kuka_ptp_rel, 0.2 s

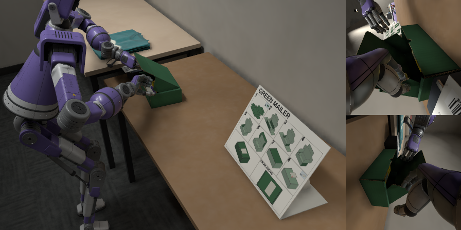R joints 12 75 -18 138 19 -7 -25, 418 -156 918, 86 14 -50, -4 98 19, 50, tips 15 14 124, 21 79 125, 4 79 125, -12 79 121. L joints 83 68 -97 135 -32 -34 25, 458 113 894, 90 1 -44, -5 99 -9, 0, tips 15 -30 123, 21 -43 123, 4 -45 124, -13 -47 122. Torso joints 409. Base. Camera 137 -1655 1818, 20 80 -57, 96 -29 -7

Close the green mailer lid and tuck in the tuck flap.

R: PTP_REL {A1 -5.69, A2 -0.99, A3 9.55, A4 1.87, A5 2.51, A6 -4.21, A7 5.80}
R: GRIP(59.3)
R: SET_ring({ring_x 0.0, ring_y 2.5, ring_z 0.6})
